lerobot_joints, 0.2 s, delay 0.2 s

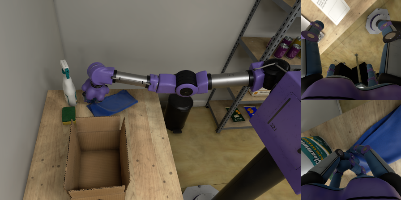R joints 65 15 29 23 -101 -95, 801 -527 38, 13 -28 -95, -37 88 -31, 0, tips 0 23 144, 10 0 178, 0 -24 102, -11 0 179. L joints -1 137 118 -70 81 -93, 444 406 299, 0 0 -100, 0 -100 0, 195, tips 0 110 179, 110 0 179, 0 -110 179, -110 0 179. Camera 781 300 940, -24 -64 -73, -97 21 13
{"right_j1.pos": 64.8, "right_j2.pos": 15.3, "right_j3.pos": 29.0, "right_j4.pos": 23.4, "right_j5.pos": -100.6, "right_j6.pos": -95.0, "right_grip.pos": 0, "right_thumb_x.pos": 0.0, "right_thumb_y.pos": 22.6, "right_thumb_z.pos": 143.8, "right_index_x.pos": 9.8, "right_index_y.pos": -0.1, "right_index_z.pos": 178.0, "right_middle_x.pos": 0.0, "right_middle_y.pos": -24.3, "right_middle_z.pos": 102.1, "right_ring_x.pos": -11.0, "right_ring_y.pos": 0.4, "right_ring_z.pos": 178.9, "left_j1.pos": -1.4, "left_j2.pos": 137.1, "left_j3.pos": 117.8, "left_j4.pos": -70.2, "left_j5.pos": 81.3, "left_j6.pos": -93.4, "left_grip.pos": 100, "left_thumb_x.pos": 0.0, "left_thumb_y.pos": 109.8, "left_thumb_z.pos": 178.8, "left_index_x.pos": 109.9, "left_index_y.pos": 0.0, "left_index_z.pos": 178.8, "left_middle_x.pos": 0.0, "left_middle_y.pos": -109.9, "left_middle_z.pos": 178.8, "left_ring_x.pos": -109.9, "left_ring_y.pos": 0.0, "left_ring_z.pos": 178.8}

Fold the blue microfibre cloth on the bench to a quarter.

{"right_j1.pos": 64.3, "right_j2.pos": 15.5, "right_j3.pos": 29.0, "right_j4.pos": 23.5, "right_j5.pos": -99.8, "right_j6.pos": -96.0, "right_grip.pos": 0, "right_thumb_x.pos": 0.0, "right_thumb_y.pos": 28.4, "right_thumb_z.pos": 136.9, "right_index_x.pos": 5.1, "right_index_y.pos": 0.0, "right_index_z.pos": 175.5, "right_middle_x.pos": 0.0, "right_middle_y.pos": -24.7, "right_middle_z.pos": 109.7, "right_ring_x.pos": -4.7, "right_ring_y.pos": 0.2, "right_ring_z.pos": 175.1, "left_j1.pos": -1.5, "left_j2.pos": 137.2, "left_j3.pos": 117.8, "left_j4.pos": -70.1, "left_j5.pos": 81.3, "left_j6.pos": -93.4, "left_grip.pos": 100, "left_thumb_x.pos": 0.0, "left_thumb_y.pos": 109.8, "left_thumb_z.pos": 178.8, "left_index_x.pos": 109.9, "left_index_y.pos": 0.0, "left_index_z.pos": 178.8, "left_middle_x.pos": 0.0, "left_middle_y.pos": -109.9, "left_middle_z.pos": 178.8, "left_ring_x.pos": -109.9, "left_ring_y.pos": 0.0, "left_ring_z.pos": 178.8}
